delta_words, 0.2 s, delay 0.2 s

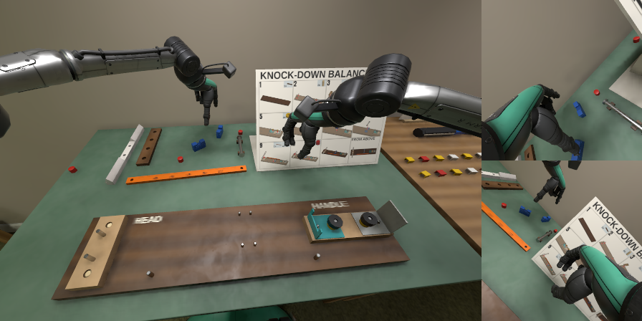R 143 290 329, -1 100 0, -33 -1 94, 37, tips 15 21 124, 23 72 125, 7 73 125, -10 40 66, -21 39 59. L -96 309 527, 0 100 0, -16 0 -99, 72, tips 15 12 123, 15 -106 124, 6 -44 74, -10 -40 66, -22 -39 59. Base. Head -5 38. Camera 433, 1 72 70, 100 -1 0

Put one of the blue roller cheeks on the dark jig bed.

R right 0 close 1t500499500i500501500m500500500r500500500l500500500 L right 2 down 5 away 5 close 5t500495501i500505502m500500499r500500500l501500499 B500500500
